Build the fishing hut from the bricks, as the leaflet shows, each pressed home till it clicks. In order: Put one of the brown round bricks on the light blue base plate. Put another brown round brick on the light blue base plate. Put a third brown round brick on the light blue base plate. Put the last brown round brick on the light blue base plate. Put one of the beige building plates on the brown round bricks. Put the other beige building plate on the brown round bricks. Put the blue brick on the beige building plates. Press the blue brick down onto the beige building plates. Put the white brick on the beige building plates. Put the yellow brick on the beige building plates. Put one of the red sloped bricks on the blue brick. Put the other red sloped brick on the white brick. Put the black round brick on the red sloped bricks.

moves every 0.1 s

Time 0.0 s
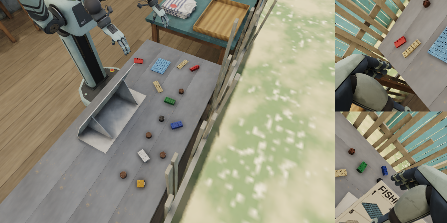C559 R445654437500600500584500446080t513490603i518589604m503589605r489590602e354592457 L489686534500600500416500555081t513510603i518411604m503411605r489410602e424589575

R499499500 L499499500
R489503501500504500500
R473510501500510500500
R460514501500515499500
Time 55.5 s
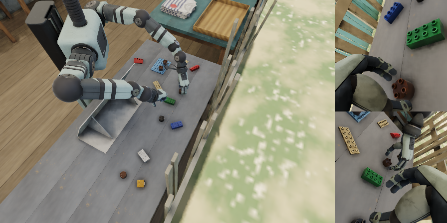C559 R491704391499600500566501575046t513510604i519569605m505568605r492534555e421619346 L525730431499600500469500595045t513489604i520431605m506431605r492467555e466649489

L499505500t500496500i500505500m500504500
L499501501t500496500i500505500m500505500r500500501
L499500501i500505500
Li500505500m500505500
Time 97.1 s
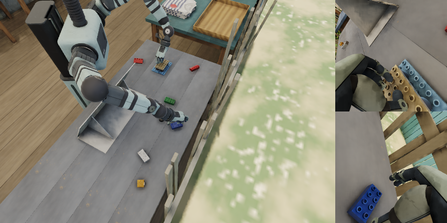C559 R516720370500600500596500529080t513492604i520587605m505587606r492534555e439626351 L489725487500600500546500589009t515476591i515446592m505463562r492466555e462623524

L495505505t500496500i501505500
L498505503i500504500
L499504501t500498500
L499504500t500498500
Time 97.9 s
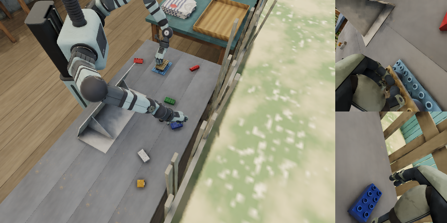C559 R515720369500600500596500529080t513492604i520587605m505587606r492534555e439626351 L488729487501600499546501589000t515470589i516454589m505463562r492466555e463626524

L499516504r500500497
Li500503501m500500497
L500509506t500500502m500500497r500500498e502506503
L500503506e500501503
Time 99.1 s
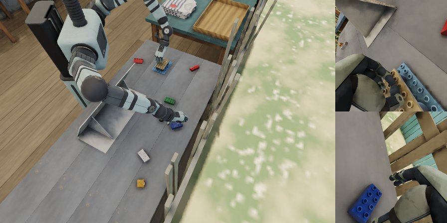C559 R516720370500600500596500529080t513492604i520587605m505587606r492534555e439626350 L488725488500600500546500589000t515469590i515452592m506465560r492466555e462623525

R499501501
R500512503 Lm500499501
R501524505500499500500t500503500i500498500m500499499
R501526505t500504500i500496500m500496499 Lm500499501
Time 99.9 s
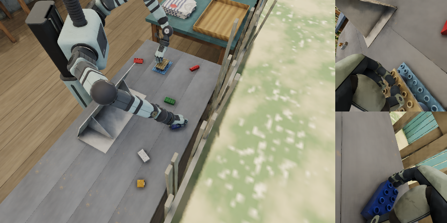C559 R516732371500600500595500530072t513498605i520582606m505583605r492534556e445632352 L488725488500600500546500589000t515469590i515452592m506464562r492466555e462623525

Rt500503500i500497500m500495500
Rt500504500i500496500m500495500r500500499
Rt500505500i500495500m500495500
Rm500495500
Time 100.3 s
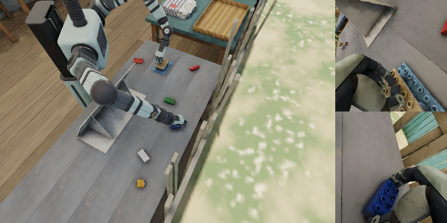C559 R516732371500600500595500530062t513502605i520577606m505577605r492534556e445632351 L488725488500600500546500589000t515469590i515452592m506464562r492466555e462623525

Rt500499500i500496500m500499500
Rt500511500i500496500m500495500r500500499
Rt501524498i499490500m500490499r500500498
Rt502535495i499486500m500485498r500500497
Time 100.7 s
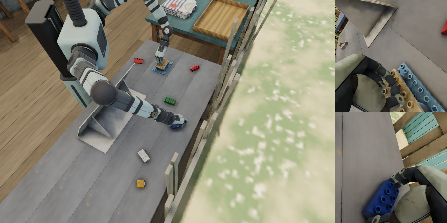C559 R516732371500600500596500530059t513504605i520575605m505576605r492534554e445632351 L488725488500600500546500589000t515469590i515452592m506464562r492466555e462623525

Ri499485500m500485498
R499498501t502533494i499483499m500482497r500500498 L499498501
R499491500i499482499r500500498 L499491502
R499482502r500500498 L498483506500499500500
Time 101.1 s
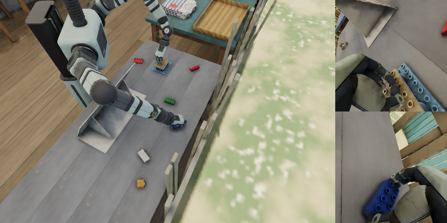C559 R516731371500600500596500530057t513505605i520575605m505575605r492534552e444632351 L488724488500600500546500589000t515469590i515452592m506464562r492466555e461622525

R499474513499503500500 L497478519500492500500
R500472527499506500500r500500498 L496477534500484500500
R502476544500509500500 L495476548500478500500
R502485556500511500500e521485527 L493477556500475500500
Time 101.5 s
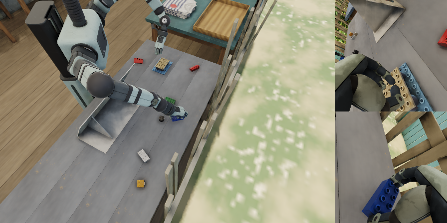C559 R517721381500600500598500522057t513505605i520575605m505575605r492534549e445624356 L487715501500600500527500596000t515469590i515452592m506464562r492466555e453613535

R501494560500512500500r500501498 L492478559500475500500
R502498560500513500500 L492479559500475500500
R503498561500513500500 L492481553500477500500
R504497562500513500500 L494485543500481501500
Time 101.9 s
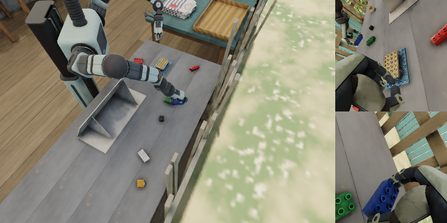C559 R518719406500600500600500504057t513505605i520575605m505575605r492535548e457619373 L484706524501600500492500600000t515469590i515452592m506464562r492466555e438606550

R504496561500513500500r500501499 L497492524500489501500
R505496561500513500500 L499497509
R505497560500513499500
R505497560500513499500
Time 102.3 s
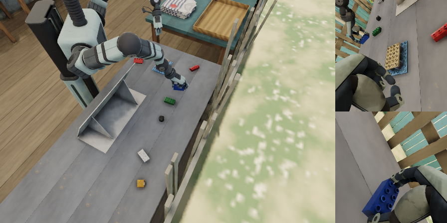C559 R520718431500600500599500486057t513505605i520575605m505575605r492536547e466618400 L483704531500600499482500598000t515469590i515452592m506464562r492466555e434605553

R505496559500513500500
R505494559501513500500
R505493558500513499500
R505494557500513499500
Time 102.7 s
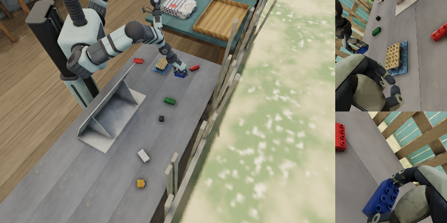C559 R523716456500600500595500468057t513505605i520575605m505575605r492536547e467623425 L483704531500600500482500598000t515469590i515452592m506464562r492466555e434605553

R504495552500511500500
R502497542500509500500e493530541
R501498525
R500499507501502499500
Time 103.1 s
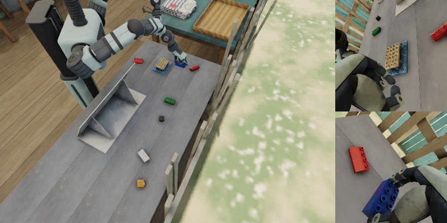C559 R524715474500600499590500456057t513505605i520575605m505575605r492536547e464633443 L483704531500600500482500598000t515469590i515452592m506464562r492466555e434605552

hold
hold
hold
hold
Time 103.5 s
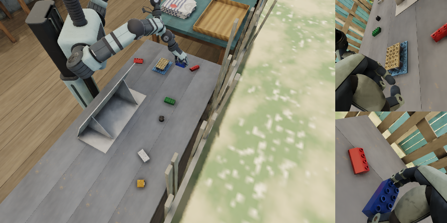C559 R524715474500600500589500455057t513505605i520575605m505575605r492536547e464633443 L483704531500600500482500598000t515469590i515452592m506464562r492466555e434605552

R499499498
R499499497
hold
hold
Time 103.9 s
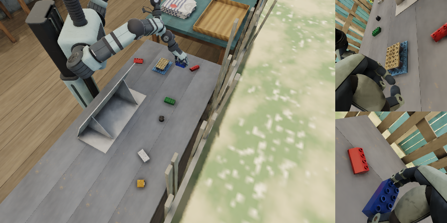C559 R524715474501600500590500455057t513505605i520575605m505575605r492536547e464633442 L483704531500600500482500598000t515469590i515452592m506464562r492466555e434605553

hold
hold
Re505508496
Re509514493
R499500498500500501500e509516493
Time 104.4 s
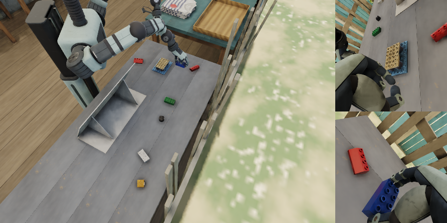C559 R524715474500600500590500455057t513505605i520575605m505575605r492536547e466635440 L483704531500600500482500598000t515469590i515452592m506464562r492466555e434605553

Re506512495
hold
hold
R499499499
hold
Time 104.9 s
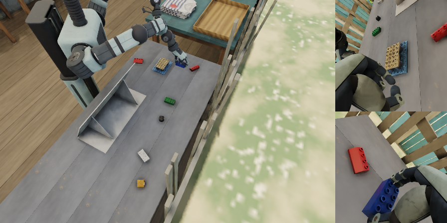C559 R524715474500600500590500456057t513505605i520575605m505575605r492536547e467638439 L483704531500600500482500598000t515469590i515452592m506464562r492466555e434605553

hold
L499499499 B497501500
B487507500
B473514500
B460521500
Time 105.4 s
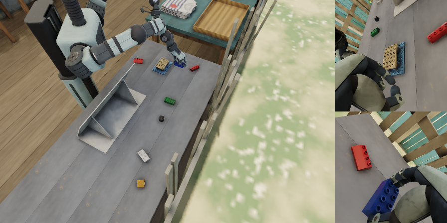C559 R520716475499600500590501456057t513505605i520575605m505575605r492536547e462637441 L479705532499600500482500598000t515469590i515452592m506464562r492466555e429605555

B452525501
B450526501
B455523501
B466518500
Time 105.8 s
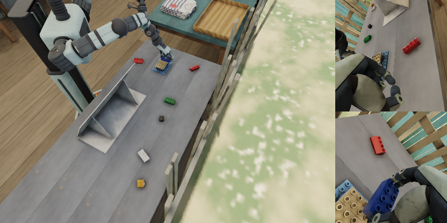C559 R497714486500600500590500456057t513505605i520575605m505575605r492536547e442637450 L457704543500600499482501598000t515469590i515452592m506464562r492466555e408605564

B480511500
hold
hold
hold
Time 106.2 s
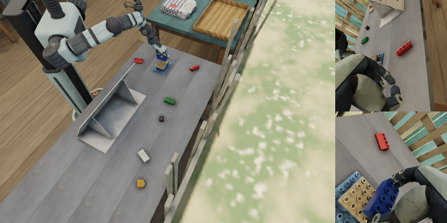C559 R494715488500600500590500456057t513505605i520575605m505575605r492536547e437638453 L453704545500600500482500598000t515469590i515452592m506464562r492466555e404605566

hold
hold
hold
hold
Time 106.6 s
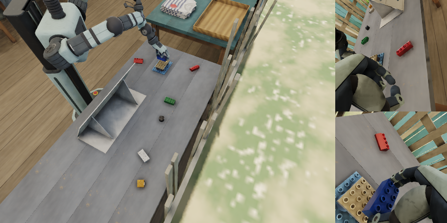C559 R493715488500600500590500456057t513505605i520575605m505575605r492536547e437638453 L452704545500600499482500598000t515469590i515452592m506464562r492466555e403605566

hold
hold
hold
R498511498
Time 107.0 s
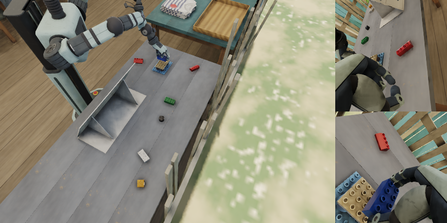C559 R494715488500600500590500456057t513505605i520575605m505575605r492536547e437638453 L453704545500600500482500598000t515469590i515452592m506464562r492466555e403605566

R498522496500501499500
R498520497
R499509498
R499503499
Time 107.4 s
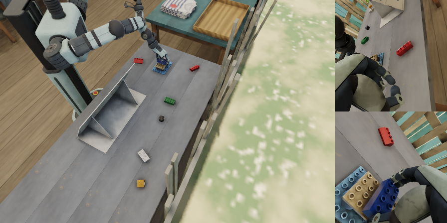C559 R493722487500600500589500455057t513505605i520575605m505575605r492536547e437642453 L453704545500600500482500598000t515469590i515452592m506464562r492466555e403605566

R498503498
R499503498
R499503497
hold
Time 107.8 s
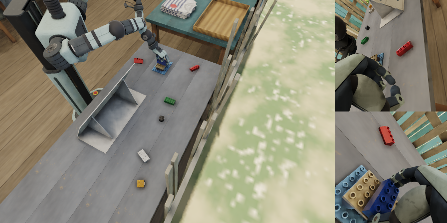C559 R493723487501600500589499455057t513505605i520575605m505575605r492536547e438642453 L453704545500600500482500598000t515469590i515452592m506464562r492466555e403605566

hold
hold
R499504498
R499508498
R499512498
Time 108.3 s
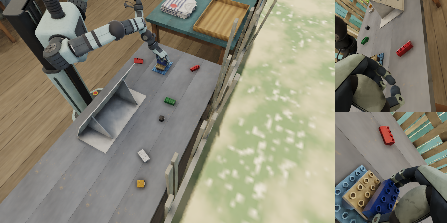C559 R494724487501600500589499455057t513504605i520574605m505575605r492536547e438643453 L452704545500600500482500598000t515469590i515452592m506464562r492466555e403605566

R499515499
R498515499
hold
hold
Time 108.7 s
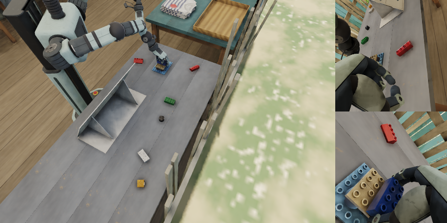C559 R494726487501600500589499455057t513504604i520574605m505574605r492536547e438645454 L453704545500600500482500598000t515469590i515452592m506464562r492466555e404605566

hold
R498502499t501526497i499488500m500488499
R498500499t500509500i500496500m500496500
R498500499t500499500i500501500m499500500
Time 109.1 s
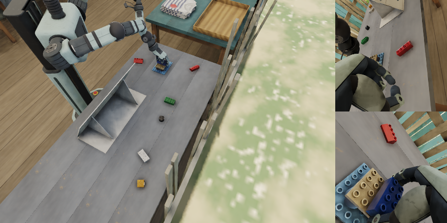C559 R494726487501600500589499455059t513503604i520575605m506575605r492536547e438645454 L453704545500600500482500598000t515469590i515452592m506464562r492466555e403605566

R498499499m500501500
Rt500499500
R498498498i500501500m500501500
R498496499t500498500i500503500m500503500
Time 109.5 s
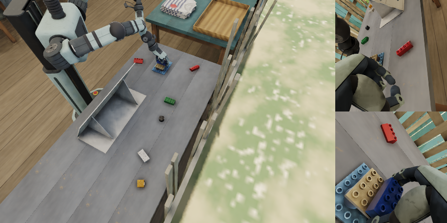C559 R493726487501600500589500455063t513501604i520576605m505576605r492536547e438644453 L453704545500600500482500598000t515469590i515452592m506464562r492466555e403605566

R498493499t500494500i500507500m500506500r500499502
R498492499t500491500i500507500m500509500r500498505
R498492499t500494500i500506500m500506500r500498505
R498495499t500498500r500499505
